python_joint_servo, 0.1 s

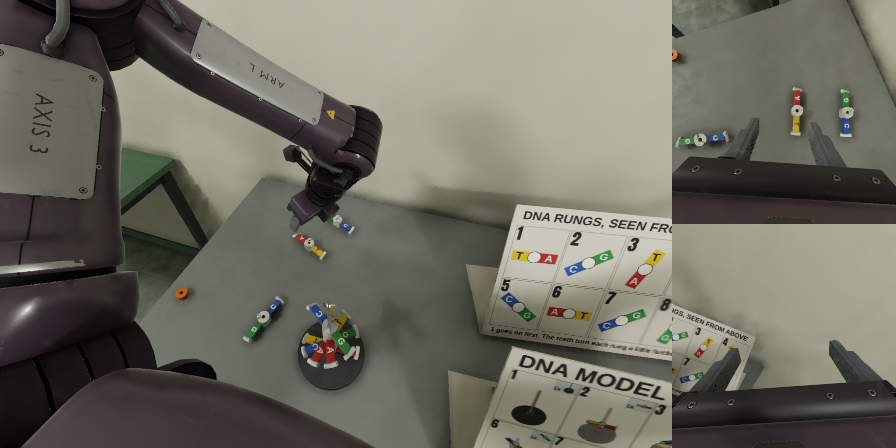R joints 35 108 -43 65 3 58 -105, 510 -668 456, 91 36 -20, 41 -80 43, 110. L joints 135 25 -144 111 -71 11 52, 480 283 181, 13 44 -89, 95 -31 -1, 60. Torso joints 690. Base. Head 26 47. Camera 126 32 620, 61 30 -73, 44 -90 0
right.servo_j([0.619, 1.887, -0.743, 1.141, 0.052, 1.016, -1.826])
right.gripper.move(0.110)
left.servo_j([2.352, 0.428, -2.517, 1.946, -1.233, 0.200, 0.905])
left.gripper.move(0.060)
torso.move(0.690)
base.move(0.000, 0.000, 0.000)
head.move(0.455, 0.820)

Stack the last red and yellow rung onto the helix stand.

right.servo_j([0.622, 1.887, -0.746, 1.141, 0.052, 1.017, -1.826])
left.servo_j([2.218, 0.461, -2.505, 1.844, -1.232, 0.105, 0.865])
head.move(0.454, 0.820)
